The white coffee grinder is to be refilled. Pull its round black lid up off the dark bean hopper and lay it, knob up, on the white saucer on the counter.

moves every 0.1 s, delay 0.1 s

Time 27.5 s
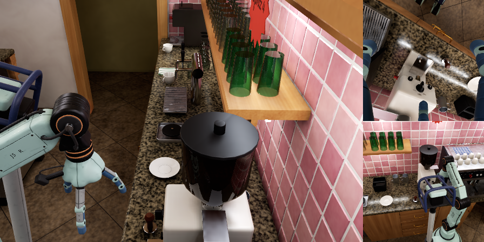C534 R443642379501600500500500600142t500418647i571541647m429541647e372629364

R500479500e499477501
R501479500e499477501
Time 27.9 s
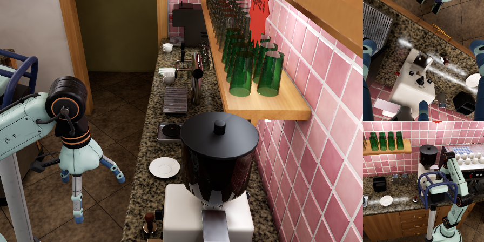C534 R443633379501600500500500600142t500418647i571541647m429541647e372619365

R500482500e497478501
R500487500e496480500
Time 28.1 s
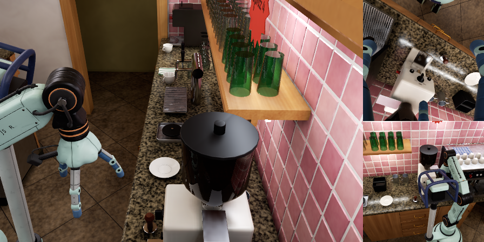C534 R443628379501600500500500600142t500418647i571541647m429541647e371614365

R500494500500500501500e497486500
hold
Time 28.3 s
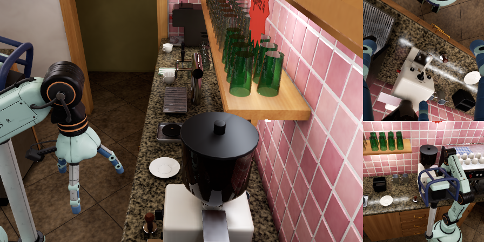C534 R443626379501600500500500600142t500418647i571541647m429541647e371609365

hold
R497499500
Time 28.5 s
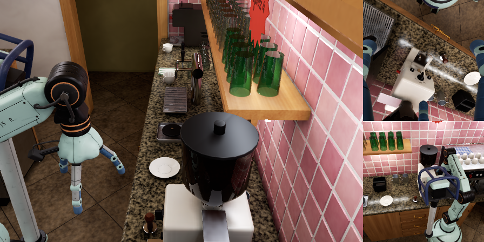C534 R444626379500600500500500600142t500418647i571541647m429541647e370608365

hold
hold
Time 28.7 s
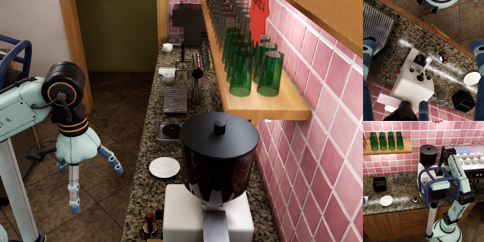C534 R442626379500600500500500600142t500418647i571541647m429541647e370608365

R506497502499496498500t500512500i490494500m510494500
R509494505498492495500
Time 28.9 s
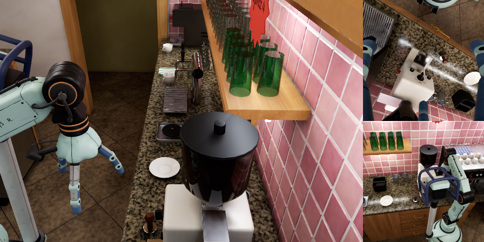C534 R444626379500600500500500600142t500418647i571541647m429541647e370608365

R513491508496487492500t500511500i491495500m509495500
R517488509495484491500t500507499i491495499m509495499
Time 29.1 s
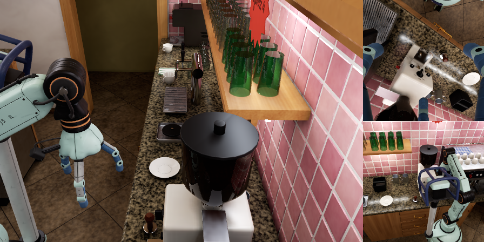C534 R446624381505600498492503600126t500429647i562535647m438535647e371608365

R522485509495482489500t500506500i491495500m509495500
R525484509494481488500t500505500i491495500m509495500
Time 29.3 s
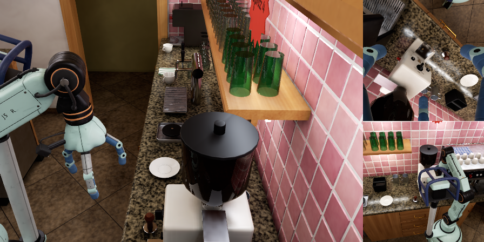C534 R450622382513599495480508598116t500433647i557533647m443533647e373608364

R524482508494481487500t500506500i490494500m510494500
R525482507493481486500t500507500i490494500m510494500
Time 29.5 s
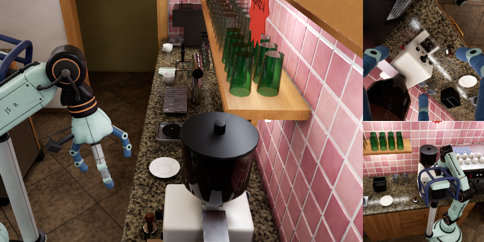C534 R456618384522597493467515593106t500436647i552530647m448530647e376608365

R526480506492481486500t500508500i490494500m510494500
R527480505492482487500t500508500i490494500m510494500
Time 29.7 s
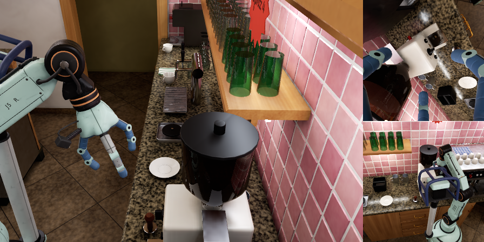C534 R462614385533594491456524586093t500441647i546526647m454526647e377608365

R527480504492483487500t500508500i490494500m510494500
R528479504491482486500t500508500i491495500m509495500
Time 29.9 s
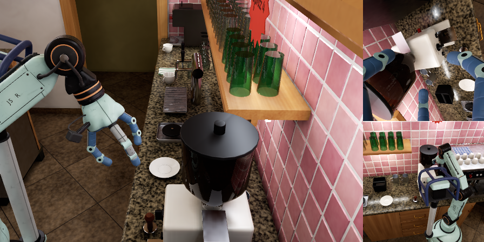C534 R468609386543590491447533578081t500446647i540523647m460523647e380608365

R527478504490482486500t500508500i495498500m505498500
R528479504489483486500t500511500i497498500m503498500
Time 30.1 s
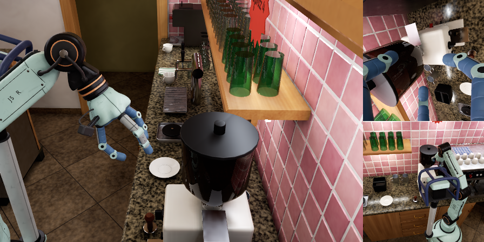C534 R475604387553584491441544568070t500451647i535520647m465520647e381608366

R529480504488484487500t500503500i496497499m504497499
R529480504488484487500t500512497i483490494m517490494
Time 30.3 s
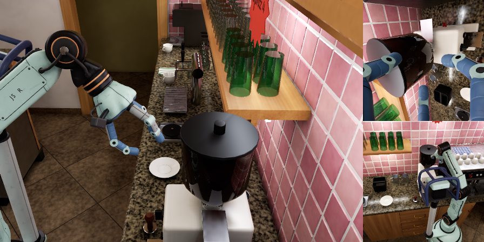C534 R481600388562578491438555556064t500457647i533519647m467519647e383608367

R530480506488483487500t500503499i497498499m503498499
R530482506487483487500t500515497i487493496m513493496
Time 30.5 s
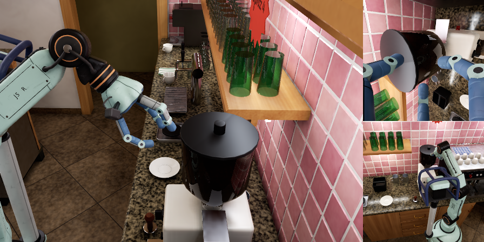C534 R489594389571570493437568538045t500463645i524513644m476513644e386608368

R531484508487484487500t500500502i509505503m491505503
R531487510487484488500t500498501i508505502m492505502
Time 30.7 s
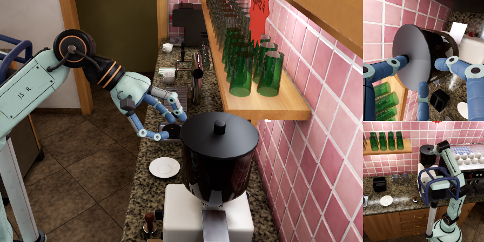C534 R496590391578563495440576524040t500468645i522513644m478513644e387608369

R529490511489485489500
R525493510491488491500
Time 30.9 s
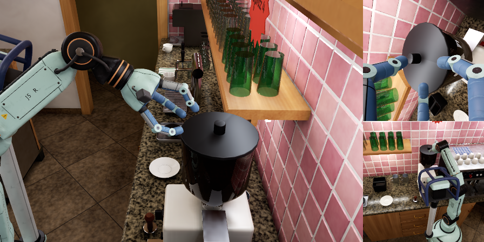C534 R501588393582558498443581512054t500464646i530517646m470517646e389608370

R519497508494491493500
R514498506496493495500
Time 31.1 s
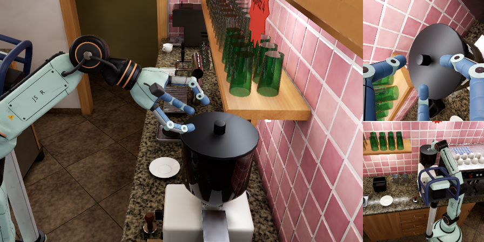C534 R507587395585553501447585502058t500462646i532518646m468518646e390608370

R506499503
hold
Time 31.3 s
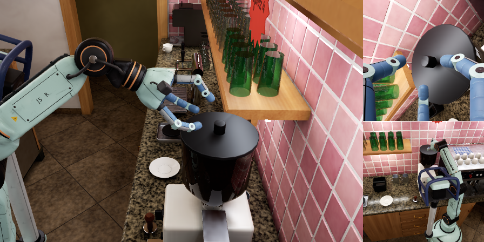C534 R509586396586551504449586498059t500462646i532519646m468519646e391609370

R500500501500500499500
hold
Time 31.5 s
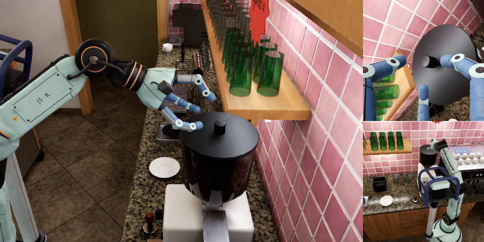C534 R509586396586550504450586498059t500462646i532519646m468519646e391609370

hold
R505506502
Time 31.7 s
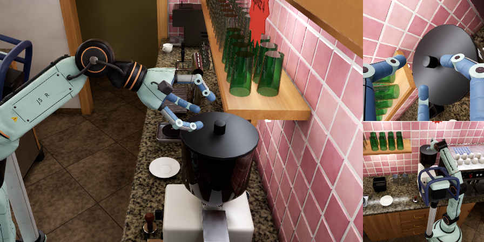C534 R509587397587550504450587498059t500462646i532519646m468519646e391609370

R511513504
R517518505
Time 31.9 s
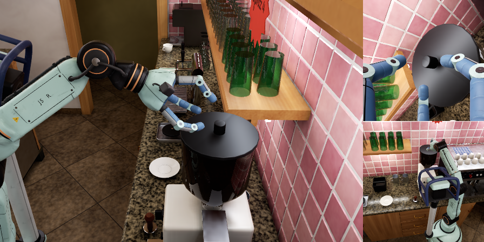C534 R511588397587550504450587498059t500462646i532519646m468519646e391609370

R520518505
R520515504
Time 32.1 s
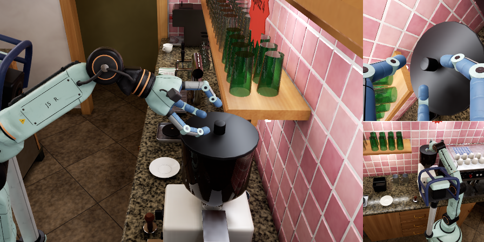C534 R515592398587550504450587498059t500462646i532519646m468519646e392609371

R517509503
R512505502
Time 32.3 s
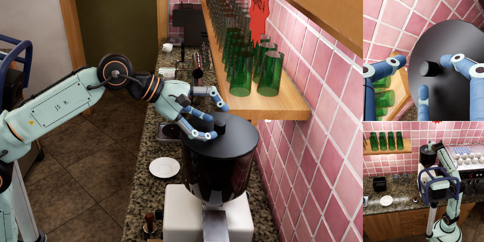C534 R519595399587550504450587498059t500462646i532519646m468519646e395609372

R508503501
hold
